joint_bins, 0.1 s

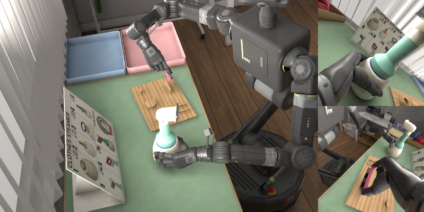R joints 79 79 -66 106 129 -86 -43, 351 -305 137, -36 8 -93, 22 98 0, 57, tips 16 -1 125, 15 95 127, 6 45 62, -10 42 56, -22 41 51. L joints 32 26 -31 98 56 -27 59, 583 36 60, 17 -95 -26, -98 -17 -1, 96, tips 16 18 120, 22 -100 126, 5 -101 127, -12 -103 122, -28 -98 106. Torso joints 193. Base. Camera 1044 879 1192, -34 -64 -68, -83 54 -9

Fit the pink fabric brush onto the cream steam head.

132 127 131 128 130 125 133 110 128 128 128 128 128 128 128 128 128 128 128 128 128 128 128 128 128 128 128 128 128 128 234 128 128 128 128 128 128 128 128 128 128 128 128 128 128 128 128 128 128 128
